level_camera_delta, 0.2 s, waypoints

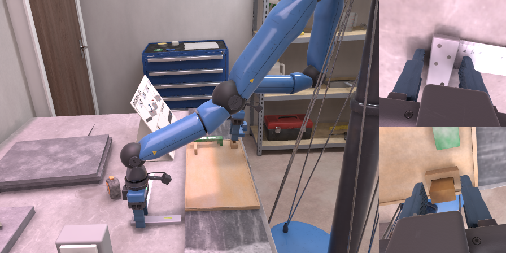R 159 607 1242, -10 99 0, 0 0 100, 46. L -183 670 809, 0 100 1, 1 -1 100, 48. Base. Camera 689, -2 41 91, 100 5 0

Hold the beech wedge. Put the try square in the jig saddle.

R500500500500500500460 L499500500500500500460 B500500500
